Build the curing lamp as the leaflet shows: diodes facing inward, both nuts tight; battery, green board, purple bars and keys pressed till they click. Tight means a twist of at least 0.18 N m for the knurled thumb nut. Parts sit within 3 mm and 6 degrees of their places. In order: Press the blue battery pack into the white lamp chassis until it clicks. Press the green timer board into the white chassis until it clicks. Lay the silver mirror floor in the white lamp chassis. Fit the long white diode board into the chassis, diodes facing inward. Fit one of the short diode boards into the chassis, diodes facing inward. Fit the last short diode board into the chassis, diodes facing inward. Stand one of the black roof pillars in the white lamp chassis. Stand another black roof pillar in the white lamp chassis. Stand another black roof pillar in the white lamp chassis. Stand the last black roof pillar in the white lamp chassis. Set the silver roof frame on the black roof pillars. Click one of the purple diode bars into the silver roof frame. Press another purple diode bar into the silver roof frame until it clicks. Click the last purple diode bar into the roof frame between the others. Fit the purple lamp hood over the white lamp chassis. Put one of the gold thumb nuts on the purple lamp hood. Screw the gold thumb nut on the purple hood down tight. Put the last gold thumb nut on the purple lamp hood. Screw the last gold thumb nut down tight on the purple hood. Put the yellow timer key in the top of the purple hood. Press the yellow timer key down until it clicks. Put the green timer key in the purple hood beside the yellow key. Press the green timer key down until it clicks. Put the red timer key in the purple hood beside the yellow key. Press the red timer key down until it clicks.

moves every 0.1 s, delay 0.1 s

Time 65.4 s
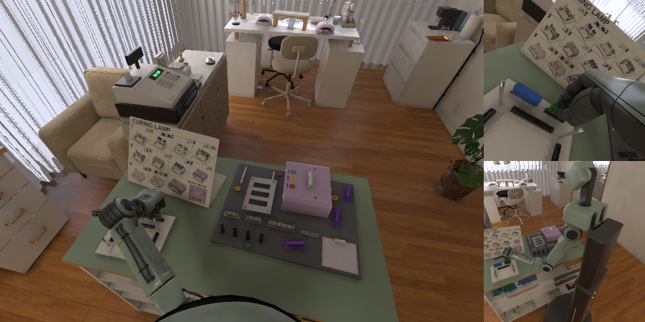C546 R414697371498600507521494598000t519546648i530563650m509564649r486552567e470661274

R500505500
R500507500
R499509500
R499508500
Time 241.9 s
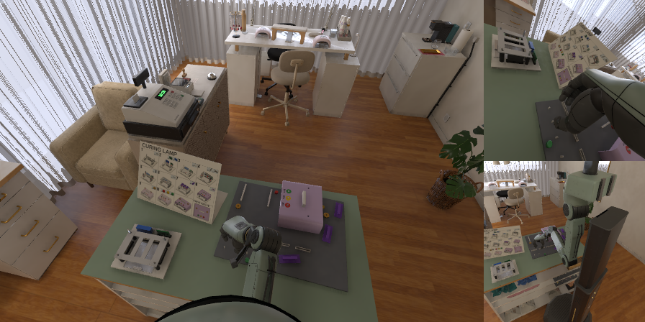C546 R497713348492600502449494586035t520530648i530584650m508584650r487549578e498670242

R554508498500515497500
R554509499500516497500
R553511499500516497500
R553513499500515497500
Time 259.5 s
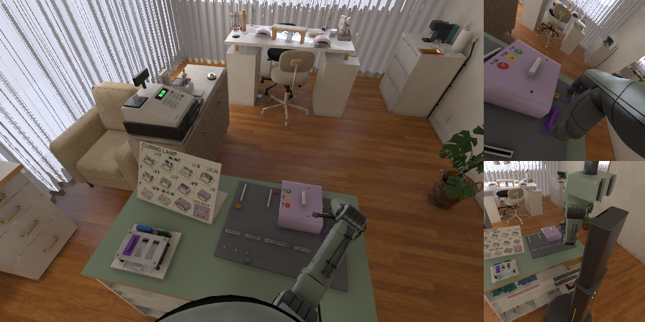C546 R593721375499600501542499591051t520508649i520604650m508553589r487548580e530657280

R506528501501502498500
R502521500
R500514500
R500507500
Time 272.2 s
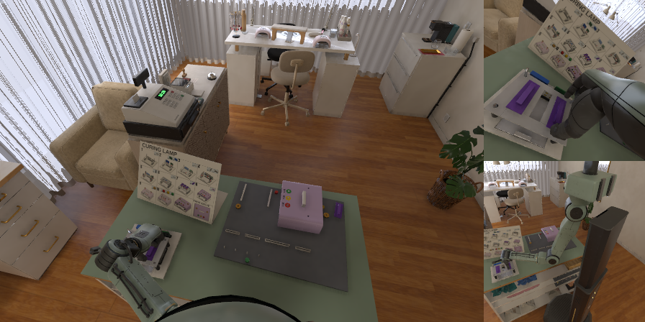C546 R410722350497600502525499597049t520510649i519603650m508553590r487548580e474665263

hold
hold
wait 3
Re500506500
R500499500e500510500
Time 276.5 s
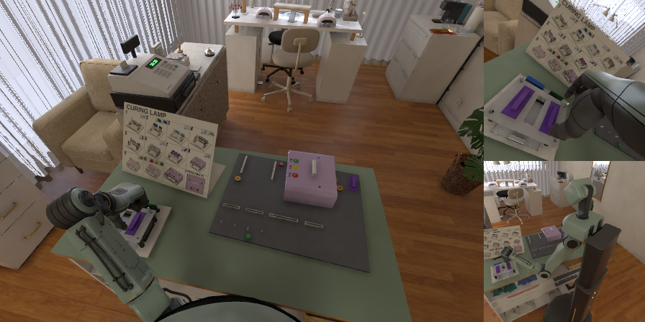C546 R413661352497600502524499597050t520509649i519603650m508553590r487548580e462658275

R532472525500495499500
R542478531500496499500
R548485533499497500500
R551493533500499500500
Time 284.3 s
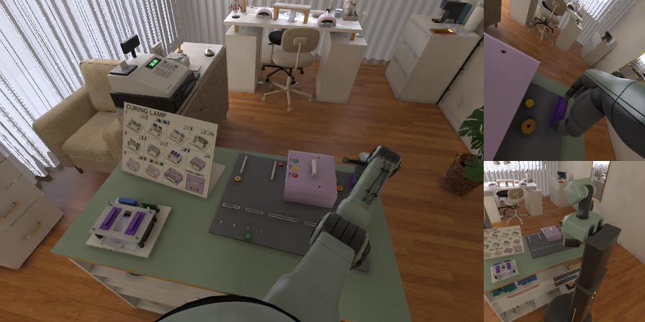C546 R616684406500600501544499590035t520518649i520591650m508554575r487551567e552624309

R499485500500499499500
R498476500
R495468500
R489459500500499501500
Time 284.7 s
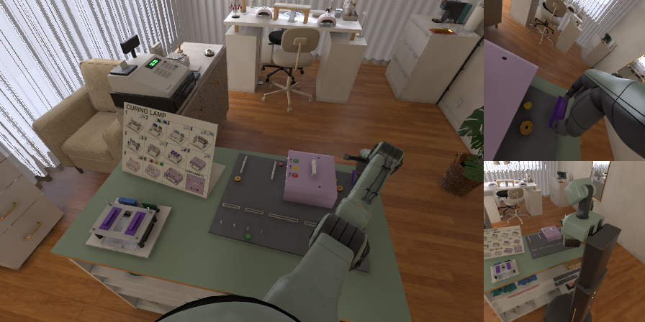C546 R615676406502600502543498590035t520518649i520591650m508554575r487551567e551625309

R483453500
R476455501499498501500
R469461501499497501500
R463474501499497501500
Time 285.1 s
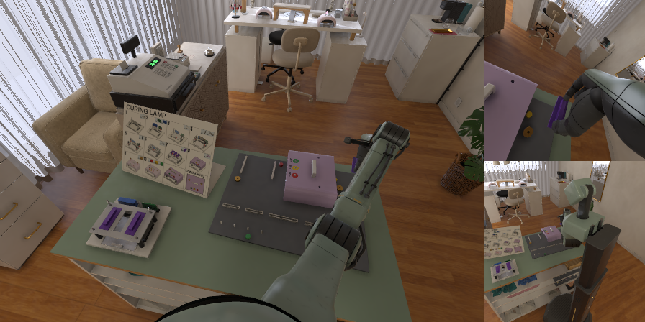C546 R607657406501600502541498591035t520518649i520591650m508554575r487551567e548627310

R456487501499496501500
R448496501499496501500
R442499501499496501500
R438500500499496501500
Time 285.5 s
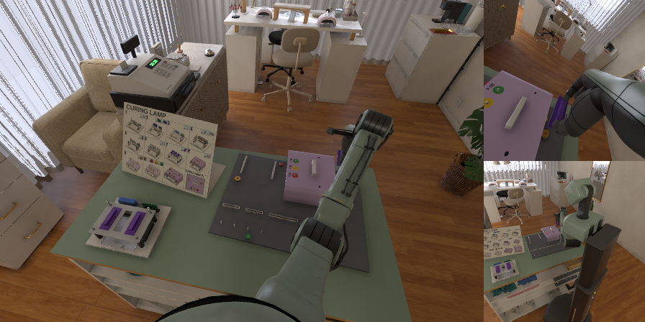C546 R586652406501600502536498593035t520518649i520591650m508554575r487551567e537634309

R437500499499496501500
R436501498500497501500
R436501497499497501500
R436501496499497501500
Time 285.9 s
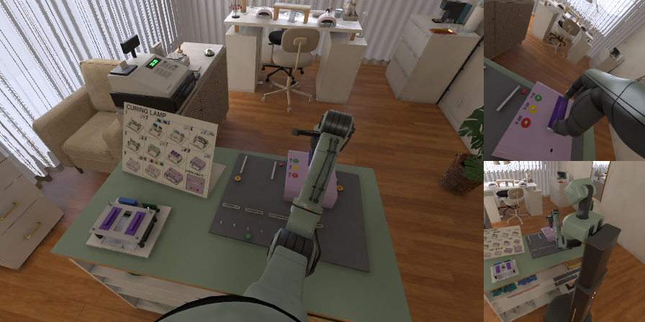C546 R559652405500600502531498595035t520518649i520591650m508554575r487551567e524643307

R437501496
R437501494499498501500
R437500492499497501500
R437501491
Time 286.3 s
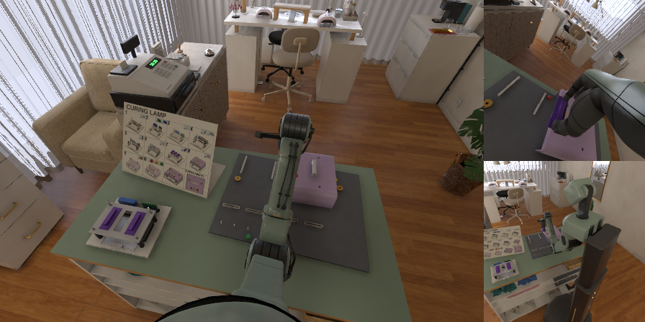C546 R531652402500600502528498596035t520518649i520591650m508554575r487551567e511648305

R438501490
R438501488499499501500
R438500486
R439500485
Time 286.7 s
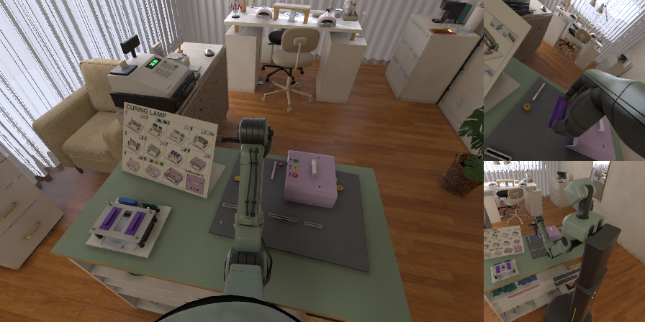C546 R504652397500600501527499596035t520518649i520591650m508554575r487551567e498652301

R440500484500499500500
R440501482
R441501480
R442502479499499501500
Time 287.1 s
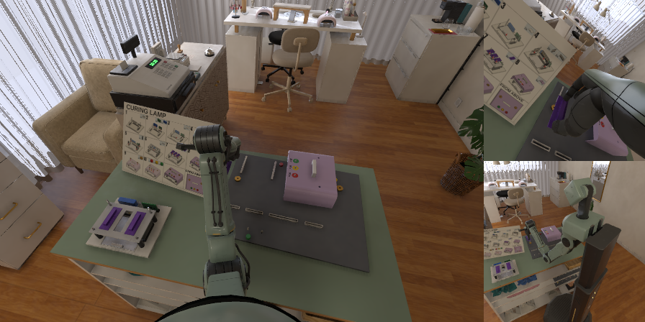C546 R477652390500600502526498597035t520518649i520591650m508554575r487551567e485654296

R442503478
R442504476
R443505475
R444505475
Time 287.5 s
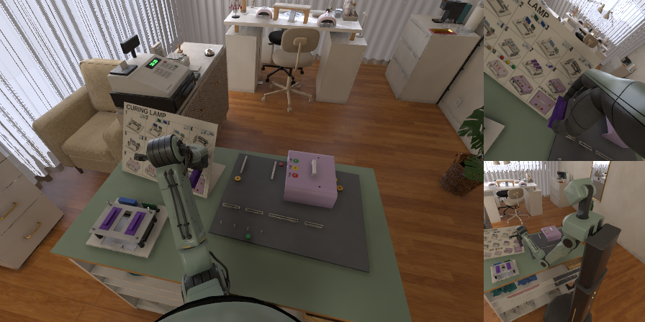C546 R451654379499600501526499597035t520518649i520591650m508554575r487551567e474655290

R444506474
R445508473
R445510473
R447511473
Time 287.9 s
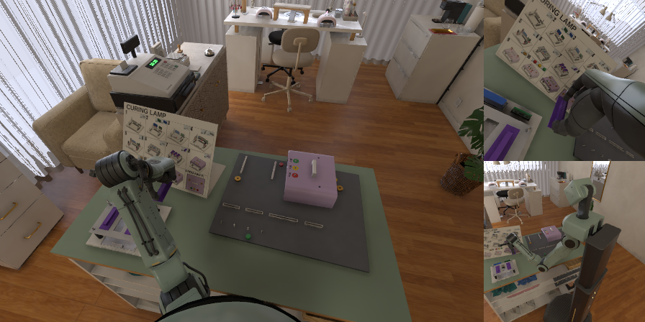C546 R427657367499600501526499597035t520518649i520591650m508554575r487551567e464655284

R450512474
R456514477
R463516480
R473518485
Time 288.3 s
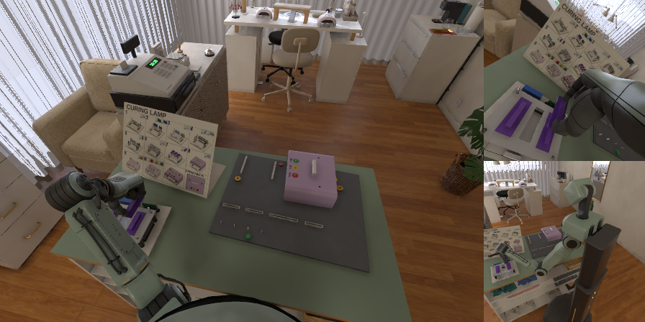C546 R406663356500600501526499597035t520518649i520591650m508554575r487551567e456654278

R482518490
R491516495
R497512498
R500507499
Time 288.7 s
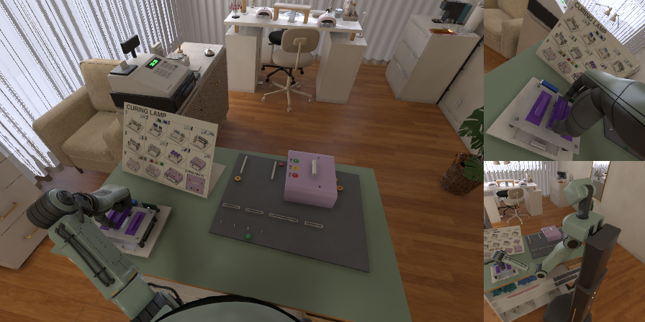C546 R399670353500600501525499597035t520518649i520591650m508554575r487551567e456655275

hold
hold
hold
hold
R500500501501499499500
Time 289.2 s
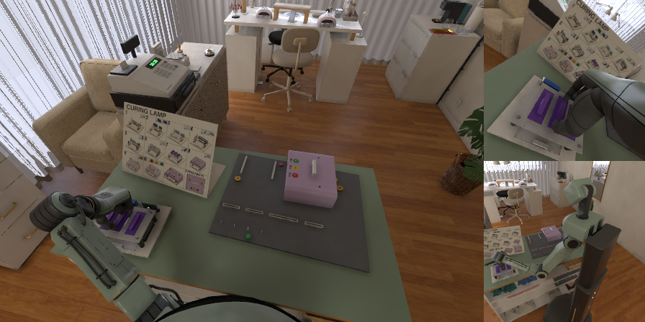C546 R399672352499600501525499597035t520518649i520591650m508554575r487551567e456655275

hold
R501502500
R501503500
R500503500
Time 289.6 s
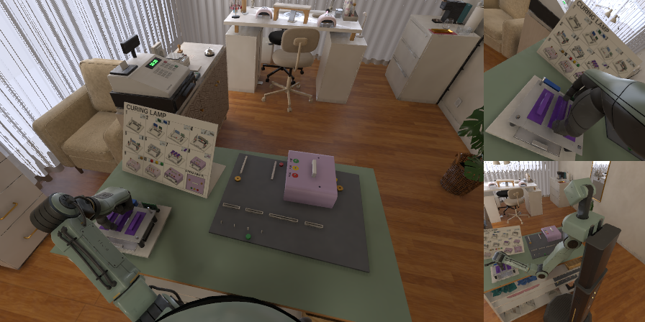C546 R399672353500600502524498597035t520518649i520591650m508554575r487551567e456655275

R500503500
R500504499t503524496
R500505499
R500505500
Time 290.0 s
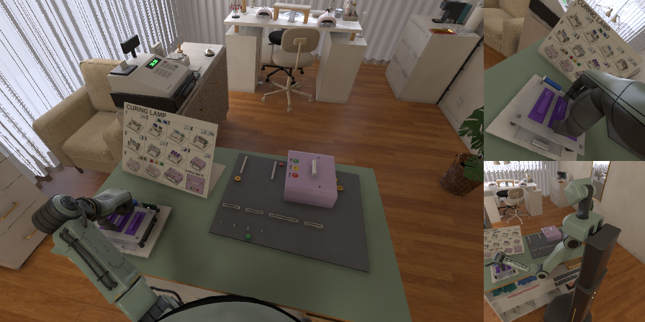C546 R399674353500600502525498597035t520518649i520591650m508554575r487551567e457656274

R500505500
R500506500
R500505501
R500503501
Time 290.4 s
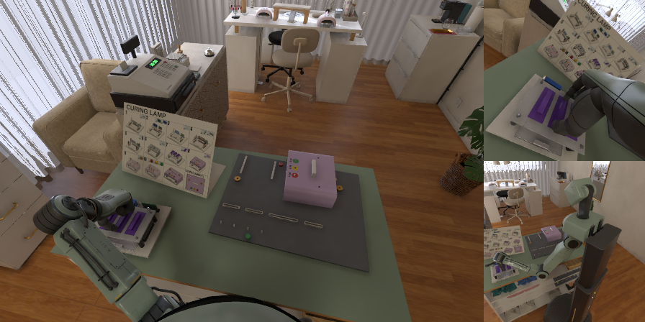C546 R399674353499600501524499597035t520518649i520591650m508554575r487551567e457656275

R500501500
hold
hold
hold
Rt501512499i501488499
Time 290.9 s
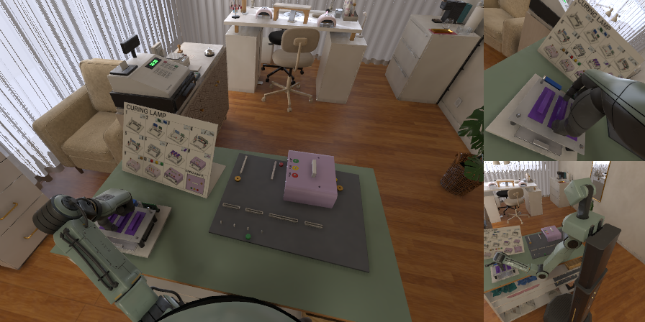C546 R399674353500600502524498597038t520516649i519593650m508554575r487551567e457656274

Rt499500500i500499500
Rt500499500i500501500
Rt500499500
R500501500t500499500i500501500
hold
Rt500495500i500505500m500500501r500500501
Rt500492500i500510500m500499506r500498506
Rt500489500i501515500m500498509
Rt499490500i500512500m500499510r500499506
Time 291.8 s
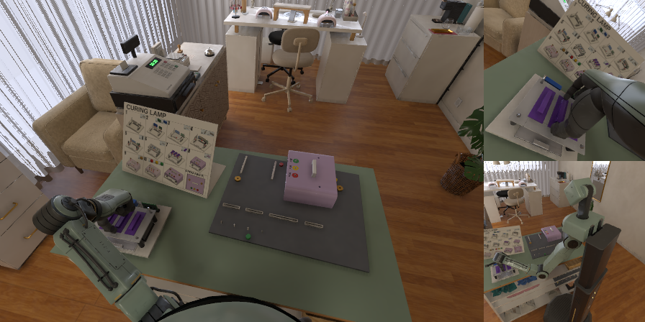C546 R399674353500600502524498597050t520509649i519603650m508552581r487549572e457656274

Rt499494500i500506500m500500507r500499507
Rt500498500m500501505r500499506
hold
Rm500500502r500500502
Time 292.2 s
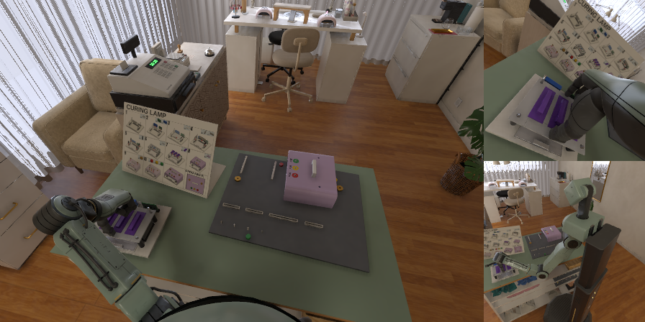C546 R399674353500600502524498597059t520503649i520609650m508553589r487548579e457656274

R500499500
hold
R500495500
R500490500
R504483501
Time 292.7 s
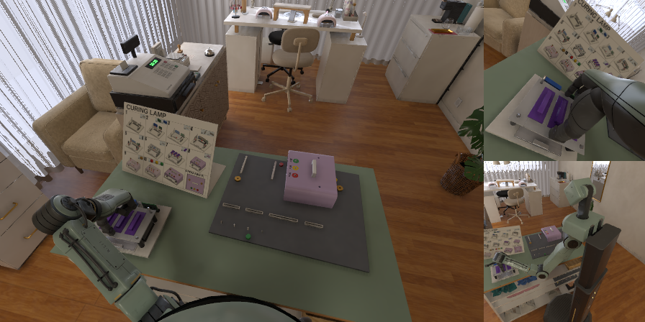C546 R399672353500600502524498597059t520503649i520609650m508552589r487549580e456655275

R510477504
R521474508
R534476513
R545479518
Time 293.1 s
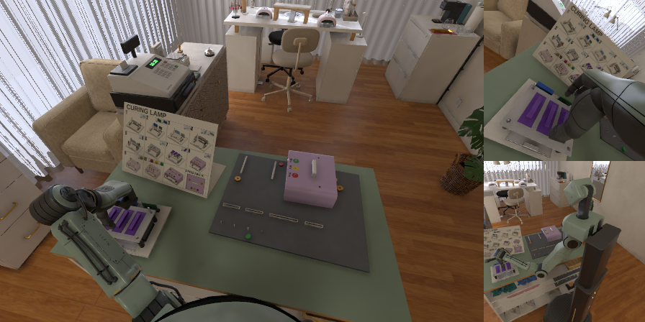C546 R406663355500600502524498597059t520503649i520609650m508552589r487549580e458655278

R552481523
R555484526
R555487528
R555490529
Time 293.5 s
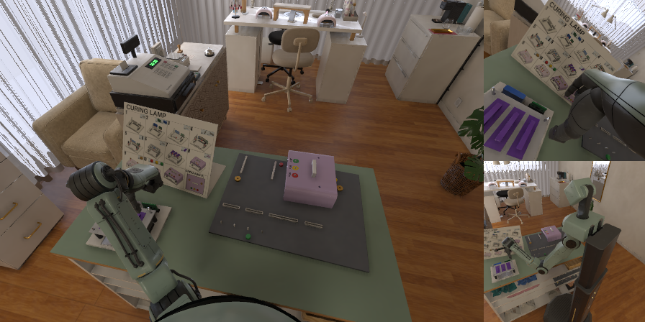C546 R428655366499600502524499597059t520503649i520609650m508552589r487549580e467655285

R555491530
R556492530
R556492529
R556493528
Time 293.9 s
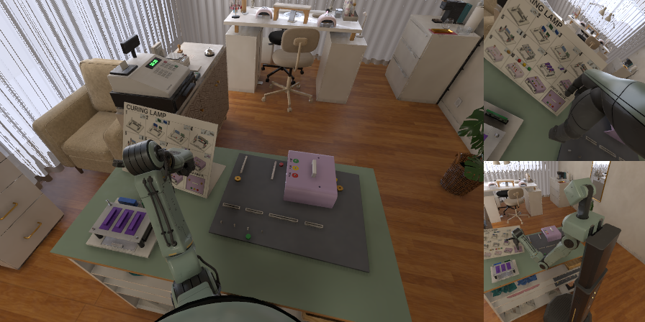C546 R453651379500600501524499597059t520503649i520609650m508552589r487549580e477654293

R557495527
R559496524
R560496521
R560496518
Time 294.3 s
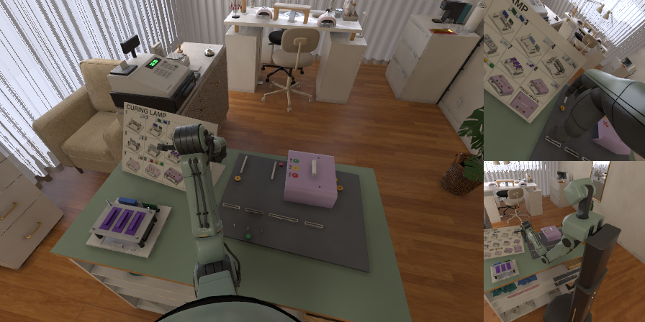C546 R479649390500600501524499597059t520503649i520609650m508552589r487549580e489652300

R561498515500501499500
R562498513
R562499510
R563500508
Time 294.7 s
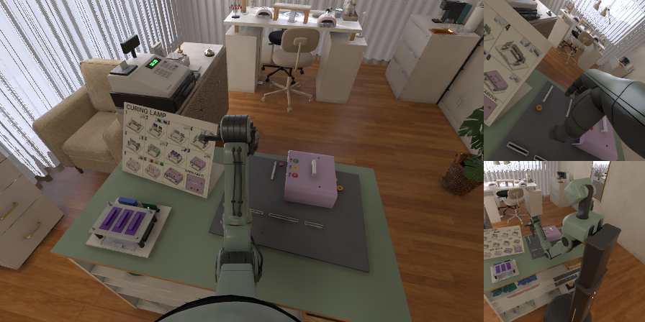C546 R506648397500600501525499597059t520503649i520609650m508552589r487549580e502649304

R563501506
R563502505
R563504506
R562506507
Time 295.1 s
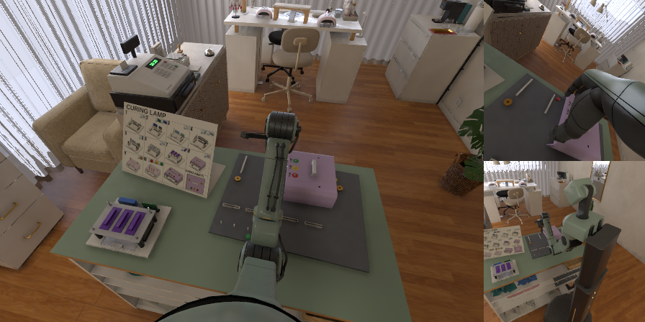C546 R534649400500600501525499597059t520503649i520609650m508552589r487549580e516646306

R560508507
R555510508
R547512509
R537513509
